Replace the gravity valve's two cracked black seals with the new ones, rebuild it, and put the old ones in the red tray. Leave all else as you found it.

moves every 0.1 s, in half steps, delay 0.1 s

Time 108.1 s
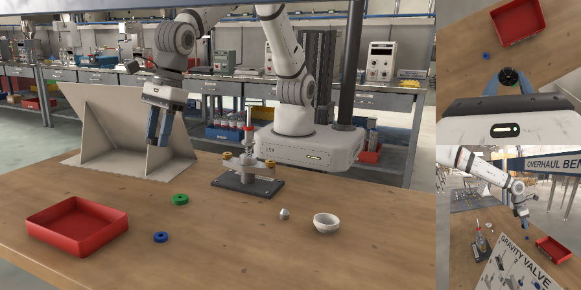C519 R463568438477596483434497575041e531475518

R419538461492514510500
R418540462492512510500
R417540465491512511500
R419540464491512511500
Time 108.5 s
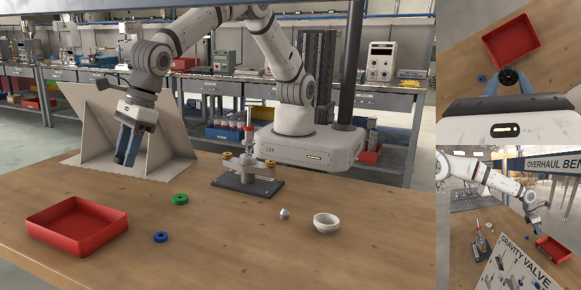C519 R446577430469593481442497581041e521486510

R426538466492512510500
R432540469491512508500
R444542475493510507500
R456544479495506506500
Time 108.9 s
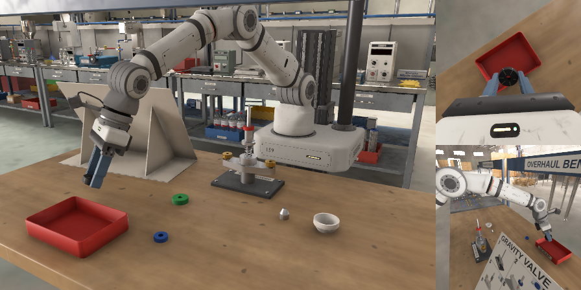C519 R431585423462590479449499586041e513500503

R470544484
R480542492498502504500
R488540496
R493540497
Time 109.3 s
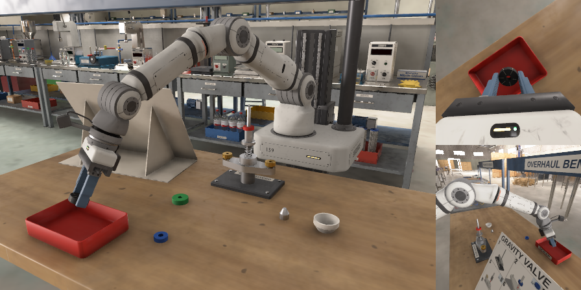C519 R425595420459589478451499587041e508509499

R495538496
R495534496
R496526498
R497520499
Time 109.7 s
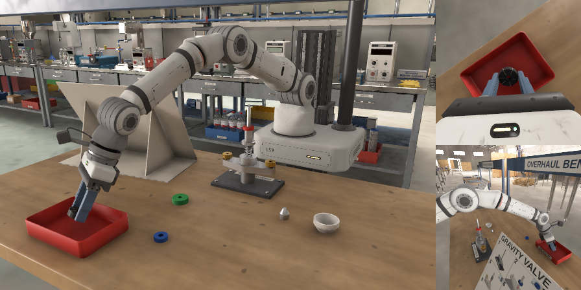C519 R424602419459588478451499587041e506515497

hold
hold
hold
hold
R500500500
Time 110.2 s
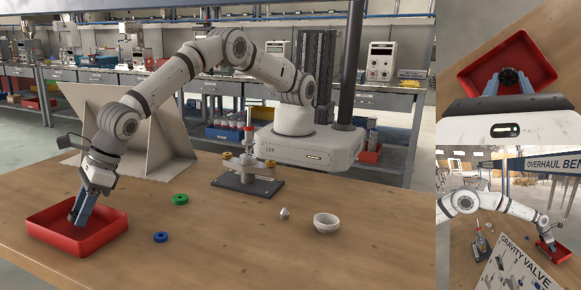C519 R423604419459588478451499587041e506516497

R500502500
R500506500
R500506500
R501506502
R501506502
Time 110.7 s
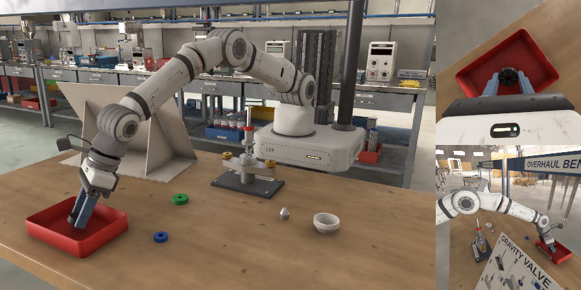C519 R423605419459588478451499587041e506517497

R501506502
R500506500
R500506500
R501506502
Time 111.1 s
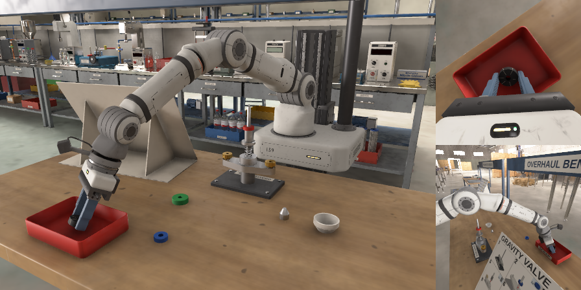C519 R423607419459588478451499587041e505517497

R501506502
R500504500
R500500500
hold
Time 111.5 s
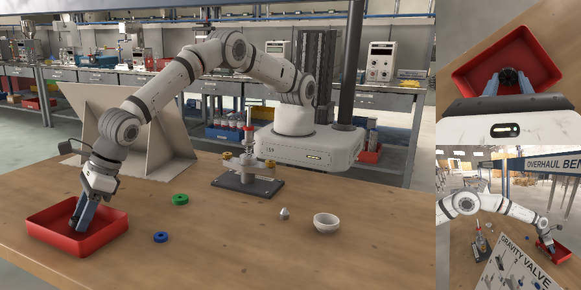C519 R423608420459588478451499587041e505518497

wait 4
R500500500500500500513
hold
hold
hold
